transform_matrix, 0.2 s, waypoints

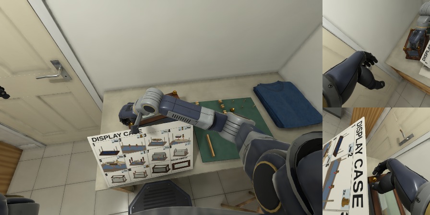R 423 84 984, 0 -1 -100, 45 89 -1, 24, tips 14 27 124, 24 66 125, 6 66 125, -10 41 62, -22 40 57. L 377 412 1260, 18 -11 -98, -85 49 -21, 66, tips 15 -6 125, 21 -87 125, 4 -87 125, -12 -88 122, -27 -89 109. Base. Head -9 56. Camera 103 -9 1577, 54 -8 -83, -15 -99 0
right matrix: -0.893 0.450 0.001 0.423 0.450 0.893 -0.010 0.084 -0.005 -0.009 -1.000 0.984; gripper: 0.024; thumb: 0.014 0.027 0.124; index: 0.024 0.066 0.125; middle: 0.006 0.066 0.125; ring: -0.010 0.041 0.062; little: -0.022 0.040 0.057
left matrix: -0.500 -0.847 0.180 0.377 -0.866 0.489 -0.106 0.412 0.002 -0.209 -0.978 1.260; gripper: 0.066; thumb: 0.015 -0.006 0.125; index: 0.021 -0.087 0.125; middle: 0.004 -0.087 0.125; ring: -0.012 -0.088 0.122; little: -0.027 -0.089 0.109
base: 0.000 0.000 0.000
head: -0.149 0.986

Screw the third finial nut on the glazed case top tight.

right matrix: -0.997 0.073 0.003 0.423 0.073 0.997 -0.001 0.084 -0.003 0.000 -1.000 0.984; gripper: 0.022; thumb: 0.015 0.029 0.124; index: 0.024 0.064 0.125; middle: 0.006 0.064 0.125; ring: -0.010 0.040 0.065; little: -0.021 0.039 0.059
left matrix: -0.496 -0.849 0.184 0.377 -0.869 0.483 -0.109 0.413 0.004 -0.214 -0.977 1.258; little: -0.027 -0.090 0.109
base: 0.000 0.000 0.001
head: -0.146 0.982
